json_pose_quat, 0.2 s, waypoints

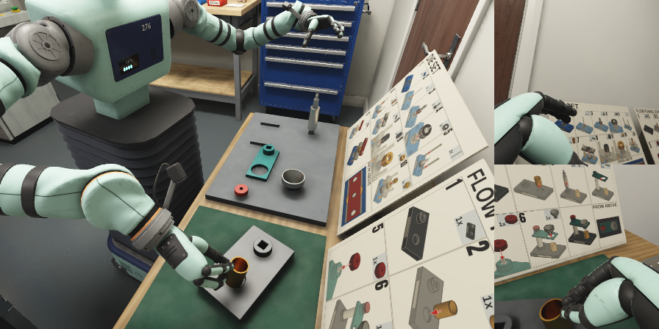R 588 -351 78, 35 56 -75, 79 -60 -7, 0, tips 13 34 105, 18 44 106, 3 43 105. L 520 299 251, 25 -89 -39, -90 -7 -42, 81, tips 13 10 103, 18 -89 104, 3 -89 105. Camera 741 -554 492, -37 68 -63, 88 47 -1
{"right": {"position": [0.588, -0.351, 0.078], "rotation": [0.186, -0.844, -0.405, -0.299], "gripper": 0.000, "thumb": [0.013, 0.034, 0.105], "index": [0.018, 0.044, 0.106], "middle": [0.003, 0.043, 0.105]}, "left": {"position": [0.520, 0.299, 0.251], "rotation": [0.219, 0.527, -0.646, 0.507], "gripper": 0.081, "thumb": [0.013, 0.010, 0.103], "index": [0.018, -0.089, 0.104], "middle": [0.003, -0.089, 0.105]}}

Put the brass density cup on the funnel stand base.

{"right": {"gripper": 0.029, "thumb": [0.013, 0.014, 0.105], "index": [0.018, 0.063, 0.106], "middle": [0.003, 0.062, 0.105]}, "left": {"rotation": [0.220, 0.527, -0.646, 0.507]}}
